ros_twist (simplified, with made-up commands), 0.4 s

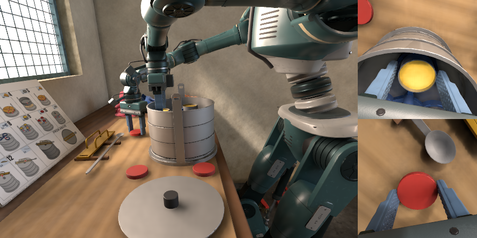R 566 -133 37, 0 0 -100, 86 -51 0, 58. L 435 18 149, 0 0 -100, -1 -100 0, 60. Base. Camera 340 657 306, 6 -96 -28, -100 -5 -6

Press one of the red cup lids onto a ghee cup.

right_twist: {linear: {x: -0.003, y: 0.000, z: 0.145}, angular: {x: 0.00, y: 0.00, z: 0.00}}
right_gripper: {position: 0.045}
left_twist: {linear: {x: 0.000, y: 0.000, z: 0.000}, angular: {x: 0.00, y: 0.00, z: 0.00}}
left_gripper: {position: 0.060}
cmd_vel: {linear: {x: 0.000, y: 0.000}, angular: {z: 0.000}}
